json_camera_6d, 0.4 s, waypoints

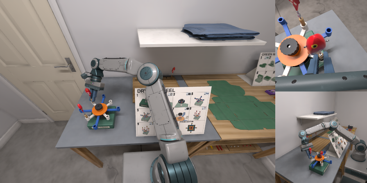R -293 51 634, -23 96 13, -93 -26 27, 10. Base. Camera 616, 0 -72 -69
{"arm": {"position": [-0.293, 0.051, 0.634], "rotation": [-0.292, 0.059, -0.955, -0.928, -0.259, 0.268], "gripper": 0.010}, "base": [0.000, 0.000, 0.000]}

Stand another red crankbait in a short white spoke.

{"arm": {"position": [-0.293, 0.050, 0.635], "rotation": [-0.292, 0.061, -0.954, -0.928, -0.260, 0.267], "gripper": 0.022}, "base": [0.000, 0.000, -0.001]}
